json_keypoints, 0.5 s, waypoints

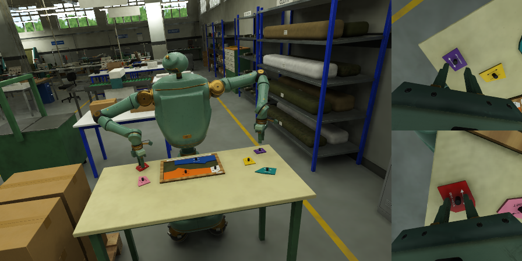R 243 -320 19, -1 0 -100, 87 49 0, 31. L 276 472 89, 0 0 -100, 76 -65 0, 37. Base. Camera 1559 -68 768, -92 9 -39, 13 99 -9
{"right": {"points": [244.1, -320.6, 139.5, 221.3, -332.6, 19.6, 265.7, -307.5, 19.4]}, "left": {"points": [275.5, 472.3, 208.7, 297.6, 454.0, 88.8, 254.0, 490.9, 88.7]}, "base": [0.0, 0.0, 0.000]}

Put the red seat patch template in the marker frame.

{"right": {"points": [243.4, -320.2, 137.7, 220.6, -332.4, 17.7, 265.0, -307.2, 17.6]}, "left": {"points": [275.6, 472.6, 208.6, 297.7, 454.3, 88.6, 254.1, 491.2, 88.6]}, "base": [0.2, 0.0, 0.000]}
